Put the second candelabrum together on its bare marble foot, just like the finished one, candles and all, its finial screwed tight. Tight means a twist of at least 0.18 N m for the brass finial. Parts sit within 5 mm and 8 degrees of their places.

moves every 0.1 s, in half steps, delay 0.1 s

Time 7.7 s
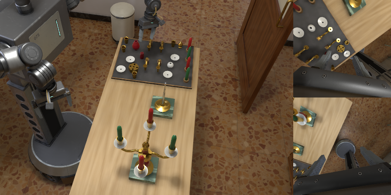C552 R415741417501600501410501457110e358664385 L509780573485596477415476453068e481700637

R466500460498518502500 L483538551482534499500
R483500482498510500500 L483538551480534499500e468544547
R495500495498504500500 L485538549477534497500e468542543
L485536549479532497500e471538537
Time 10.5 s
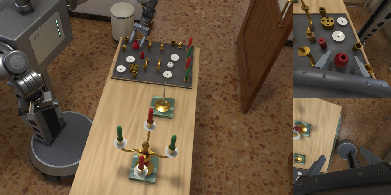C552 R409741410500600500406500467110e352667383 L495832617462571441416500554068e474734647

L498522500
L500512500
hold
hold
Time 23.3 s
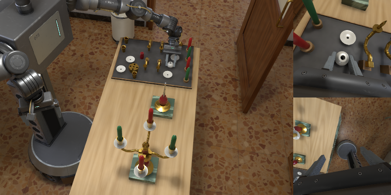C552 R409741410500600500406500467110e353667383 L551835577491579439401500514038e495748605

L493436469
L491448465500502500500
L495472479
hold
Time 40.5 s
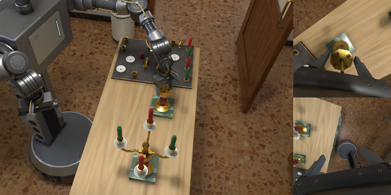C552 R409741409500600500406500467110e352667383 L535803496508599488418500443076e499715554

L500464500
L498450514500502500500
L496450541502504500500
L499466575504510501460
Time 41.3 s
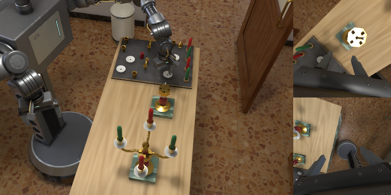C552 R409741410500600500406500467110e352667384 L535794522507599492409503458045e501705577

L495522608508530501500e497492579
L495526610508530503500e495498577
L496528610508530503500
L498532609508530503500
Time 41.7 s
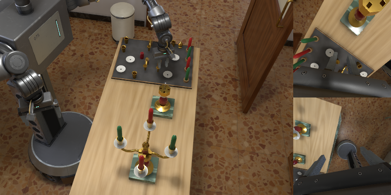C552 R409741409500600500406500467110e352667384 L534800544504600496402504479030e501704593

L498538611508530503500
L499544609508530503500e490532568
L499548603507530503500
L498554597507528503500e488544556
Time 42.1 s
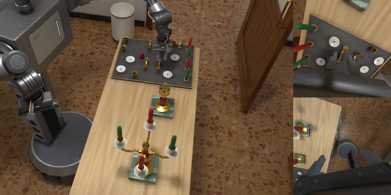C552 R409741410500600500406500467110e352667384 L534808566502600501400502500030e498710607

L499560589507526503500e489540548
L498562573507520503500
L499552547
L499536522502504500500
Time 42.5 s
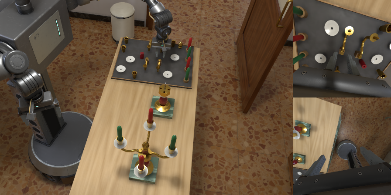C552 R409741410500600500406500467110e353667383 L533820581500600504401500514030e497717613

hold
hold
hold
L500500500
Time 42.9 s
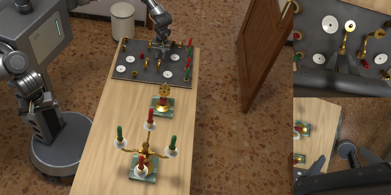C552 R409741410500600500406500467110e353667383 L533822581501600505401500515030e497718614

L500504500
L500526502
L499546504
L499552504e498544498
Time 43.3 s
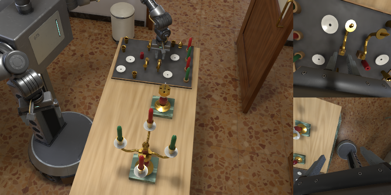C552 R409741410500600500406500467110e353667383 L533825582501600505401500515030e497719613

L500540500
L500526502
L500514500
hold
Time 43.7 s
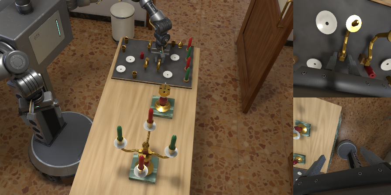C552 R409741410500600500406500467110e353667383 L533833582501600505401500515030e497726612

hold
L500500502500500500470
hold
hold
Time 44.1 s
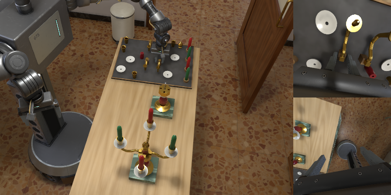C552 R409741410500600500406500467110e353667383 L533833582501600505401500515018e497727612

L498500500
hold
hold
L500498500
L500484500
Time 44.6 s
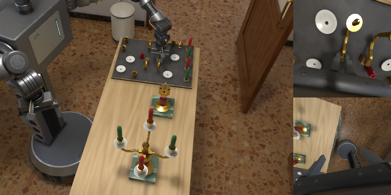C552 R409741410500600500406500467110e353667383 L533833582501600505401500515013e497727612

L500470500
L498460500
L496458501
L495456493
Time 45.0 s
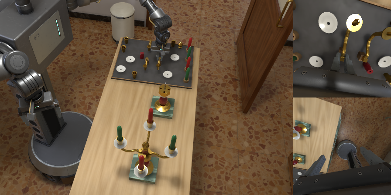C552 R409741410500600500406500467110e353667383 L533826582501600505401500515013e496723615

L494458485
L496472484
hold
hold
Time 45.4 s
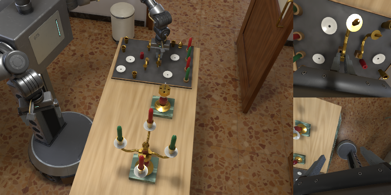C552 R409741410500600500406500467110e353667383 L532820580501600505401500515013e496720615

hold
hold
L493474479
L483446454498500500500
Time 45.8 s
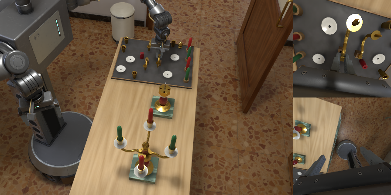C552 R409741410500600500406500467110e353667383 L532820580501600505401500515013e496720615

L478428430
L475428421498502500500e509458466
L475428413e512456454
L479432410e512448442
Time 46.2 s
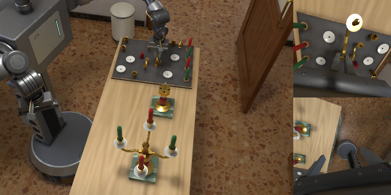C552 R409741410500600500406500467110e353667383 L528807566501600504401501515013e497713611

L484434405498500502500e510444432
L488436403e509452424
L489442398498502500500e507460420
L491450396498502500500e502454413
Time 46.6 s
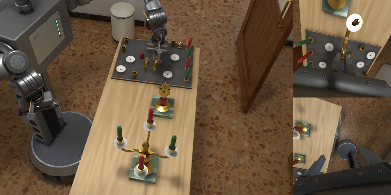C552 R409741410500600500406500467110e353667384 L524792544501600503401500516013e500701594

L497456393e497456406
L501460393498500500500e494470402
L509464392496500501500
L515470391496502501500
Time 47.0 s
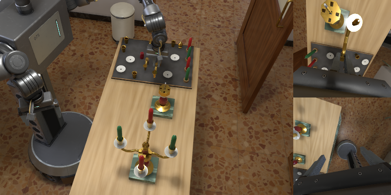C552 R409741410500600500406500467110e352667384 L524785525500600502401500516013e499695579

L519478390
L521486392
L528500399
L533514408498500498500
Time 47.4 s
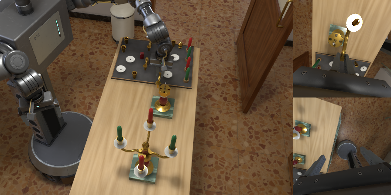C552 R409741410500600500406500467110e352667384 L529781501499600501401499517013e494697549

L533526435
L527530466
L517522490
hold
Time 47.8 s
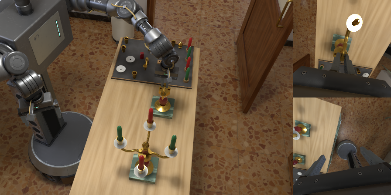C552 R409741409500600500406500467110e352667384 L534786491500600500401500517013e489705534

hold
hold
hold
L500512500
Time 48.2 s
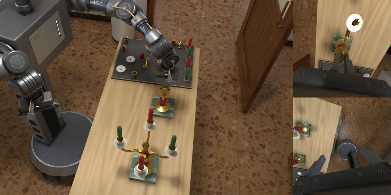C552 R409741410500600500406500467110e352667384 L534786491500600500401500517013e489705534

L498524502
L498528502
L500522502
L500518502
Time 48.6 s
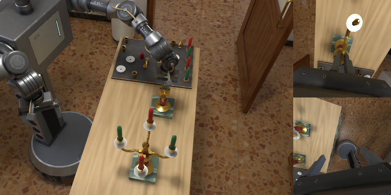C552 R409741410500600500406500467110e352667384 L534791492500600500401500517013e490707534

L500514500
hold
hold
hold
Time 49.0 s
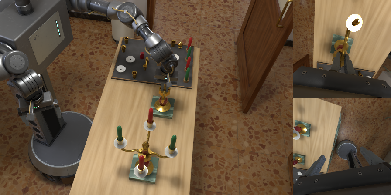C552 R409741410500600500406500467110e352667384 L534793492500600500401500517013e490709534

L500510500
L500520500
L500524500
L500518500
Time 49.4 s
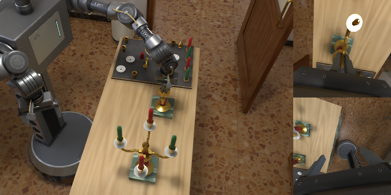C552 R409741410500600500406500467110e352667384 L534796492500600500401500517013e490712534

L500510500
hold
hold
L498500500500500500517
hold
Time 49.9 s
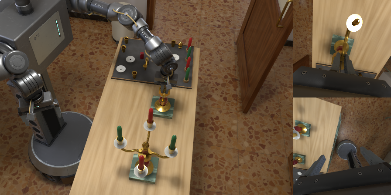C552 R409741410500600500406500467110e352667384 L534798492500600500401500517013e490713534

hold
L500500500
L500496500
L500478500
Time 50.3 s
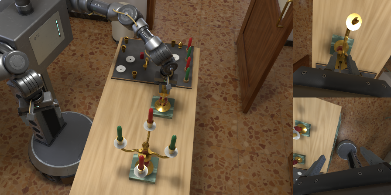C552 R409741410500600500406500467110e352667384 L534798492500600500401500517030e490712534

L499458506
L502462540e522454553
L505478578
L509498606
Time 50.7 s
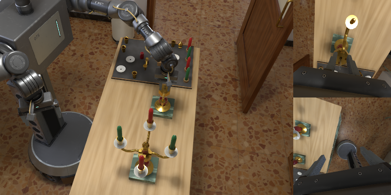C552 R409741409500600500406500467110e352667384 L534791496501600500401500517030e494705544

L509510616
L509518618
L506522614502500500500
L504526613e512498601
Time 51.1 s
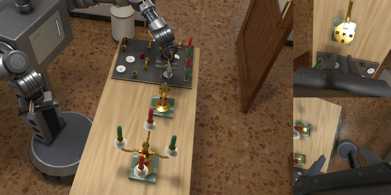C552 R409741410500600500406500467110e352667384 L536793516501600500401501517030e500703562

L500526613e506498600
L498522613502498502500e502502597
L496518614
L492518614502500500500
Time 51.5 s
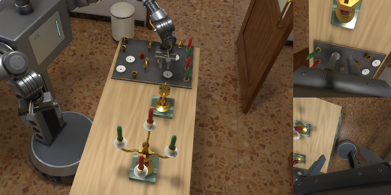C552 R409741410500600500406500467110e352667384 L536798542500600501401500516030e501704588

L488520615502500500500
L486520611
L483522607
L482522612e473524595
